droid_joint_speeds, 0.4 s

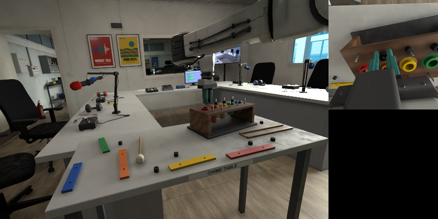R joints -8 84 92 69 -85 -86 -48, 836 -283 150, 0 0 -100, -21 -98 0, 17. Torso joints 438. Base. Camera 297 429 340, 77 -59 -25, -62 -78 -6

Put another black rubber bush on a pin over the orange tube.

[0.01, -0.04, 0.01, -0.02, 0.03, 0.02, 0.01, 0.66, 0.000, 0.000, 0.000, 0.000]
